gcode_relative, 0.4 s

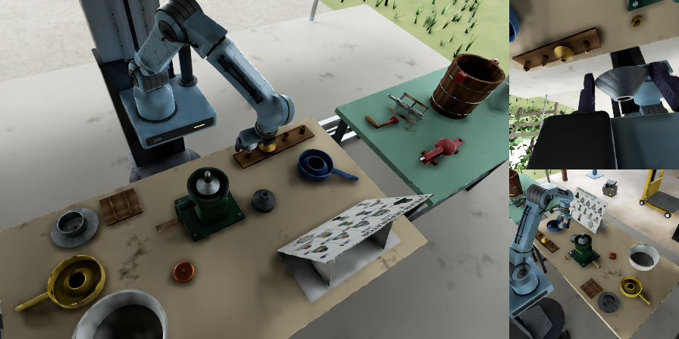R 506 208 244, -30 2 -95, -5 -100 0, 69. Base. Camera 1032 -191 973, -48 36 -80, 50 86 9

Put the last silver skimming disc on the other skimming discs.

G91 G1 X29.1 Y-101.4 Z20.9 A0.0 B0.4 C3.5 S58.0
